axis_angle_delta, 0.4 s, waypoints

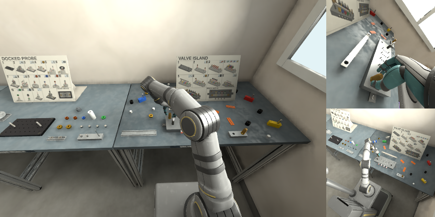R 483 104 59, 1 0 -100, -27 -96 0, 27, tips 14 20 105, 18 60 106, 4 59 105. Base. Camera 22 157 552, 72 -2 -69, -3 -100 0

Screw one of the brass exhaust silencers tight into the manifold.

position: 0.1 0.1 0.0; rotation: 0.00 0.00 1.00 33.7; gripper: 2.7; thumb: 0.0 0.0 0.0; index: 0.0 -0.1 0.0; middle: 0.0 0.0 0.0
base: 0.0 0.0 0.0
